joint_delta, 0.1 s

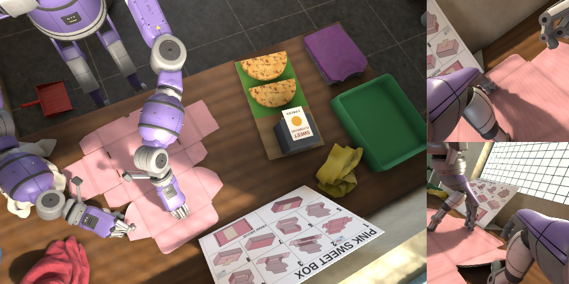R joints 75 31 -43 62 108 -28 -51, 707 -136 35, 38 49 -78, 71 38 59, 29, tips 14 17 107, 16 78 107, 6 44 74, -10 40 66. L joints 104 5 -83 47 44 -57 54, 714 4 15, 2 0 -100, -100 0 -2, 96, tips 15 11 123, 21 -106 124, 3 -110 125, -13 -107 122. Torso joints 372. Base. Camera 773 51 843, -19 21 -96, 50 86 8

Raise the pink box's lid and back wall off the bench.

R522498467508470516554498t504502500i500500500m500500500r500501500 L489488500471511515482492t502498500m503506501 B500500500
